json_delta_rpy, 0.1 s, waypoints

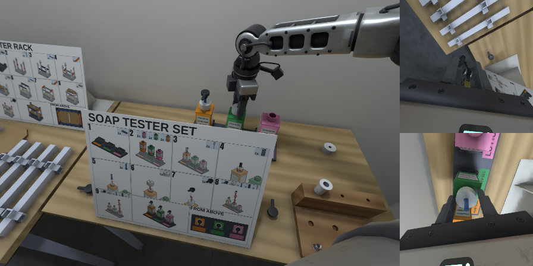R 507 -274 145, 0 0 -100, -98 21 0, 46. L 438 381 253, 0 0 -100, 35 -94 0, 32. Base. Head -17 49. Camera 115 -23 534, 63 -20 -75, -30 -96 0

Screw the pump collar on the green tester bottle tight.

{"right": {"position": {"x": 0.4, "y": -0.9, "z": -0.6}, "rotation": {"roll": 0.0, "pitch": 0.0, "yaw": 48.8}}, "left": {"position": {"x": 0.3, "y": 0.8, "z": 0.4}, "rotation": {"roll": 0.0, "pitch": -0.1, "yaw": 0.0}}, "head": {"pan": 0.4, "tilt": 0.0}}
